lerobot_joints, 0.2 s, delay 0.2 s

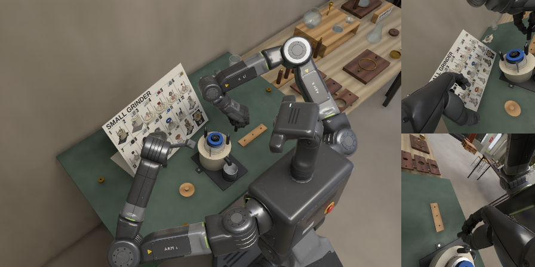R joints 129 13 -116 94 -40 105 28, 367 -88 999, 0 0 -100, -76 -65 0, 4, tips 15 36 124, 24 54 125, 6 57 125, -10 42 56, -22 42 51. L joints 77 59 -35 125 85 -95 29, 409 223 1051, 0 0 -100, -86 50 0, 68, tips 15 -5 124, 24 -88 125, 6 -88 125, -10 -40 66, -21 -39 60. Torso joints 229. Base. Camera -160 529 2078, 44 -37 -82, -65 -76 -1
{"right_j1.pos": 129.0, "right_j2.pos": 12.6, "right_j3.pos": -116.1, "right_j4.pos": 94.3, "right_j5.pos": -40.1, "right_j6.pos": 105.3, "right_j7.pos": 28.0, "right_grip.pos": 5, "right_thumb_x.pos": 15.0, "right_thumb_y.pos": 35.9, "right_thumb_z.pos": 124.1, "right_index_x.pos": 23.8, "right_index_y.pos": 53.6, "right_index_z.pos": 125.3, "right_middle_x.pos": 6.4, "right_middle_y.pos": 57.2, "right_middle_z.pos": 125.3, "right_ring_x.pos": -10.3, "right_ring_y.pos": 42.3, "right_ring_z.pos": 56.1, "right_little_x.pos": -21.9, "right_little_y.pos": 41.5, "right_little_z.pos": 50.8, "left_j1.pos": 76.7, "left_j2.pos": 59.2, "left_j3.pos": -35.0, "left_j4.pos": 125.2, "left_j5.pos": 84.9, "left_j6.pos": -95.2, "left_j7.pos": 28.5, "left_grip.pos": 71, "left_thumb_x.pos": 15.1, "left_thumb_y.pos": -5.0, "left_thumb_z.pos": 124.5, "left_index_x.pos": 24.3, "left_index_y.pos": -87.9, "left_index_z.pos": 125.1, "left_middle_x.pos": 6.3, "left_middle_y.pos": -88.2, "left_middle_z.pos": 125.1, "left_ring_x.pos": -9.8, "left_ring_y.pos": -40.1, "left_ring_z.pos": 66.3, "left_little_x.pos": -21.2, "left_little_y.pos": -38.8, "left_little_z.pos": 59.7, "t1.pos": 229.3, "forward.pos": 0.0, "left.pos": 0.0, "turn_left.pos": 0.0}

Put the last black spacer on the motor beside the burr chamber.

{"right_j1.pos": 131.6, "right_j2.pos": 5.2, "right_j3.pos": -114.6, "right_j4.pos": 82.0, "right_j5.pos": -27.0, "right_j6.pos": 106.0, "right_j7.pos": 41.8, "right_grip.pos": 0, "right_thumb_x.pos": 15.9, "right_thumb_y.pos": 46.6, "right_thumb_z.pos": 121.0, "right_index_x.pos": 22.4, "right_index_y.pos": 47.7, "right_index_z.pos": 123.2, "right_middle_x.pos": 6.0, "right_middle_y.pos": 52.6, "right_middle_z.pos": 123.4, "right_ring_x.pos": -10.7, "right_ring_y.pos": 42.4, "right_ring_z.pos": 56.0, "right_little_x.pos": -21.5, "right_little_y.pos": 41.5, "right_little_z.pos": 50.8, "left_j1.pos": 76.8, "left_j2.pos": 59.1, "left_j3.pos": -35.0, "left_j4.pos": 125.2, "left_j5.pos": 84.8, "left_j6.pos": -95.2, "left_j7.pos": 28.6, "left_grip.pos": 71, "left_thumb_x.pos": 14.9, "left_thumb_y.pos": -5.2, "left_thumb_z.pos": 124.5, "left_index_x.pos": 24.2, "left_index_y.pos": -88.1, "left_index_z.pos": 125.1, "left_middle_x.pos": 6.3, "left_middle_y.pos": -88.4, "left_middle_z.pos": 125.1, "left_ring_x.pos": -9.9, "left_ring_y.pos": -40.2, "left_ring_z.pos": 65.7, "left_little_x.pos": -20.9, "left_little_y.pos": -38.7, "left_little_z.pos": 59.8, "t1.pos": 229.3, "forward.pos": 0.1, "left.pos": 0.1, "turn_left.pos": 0.0}
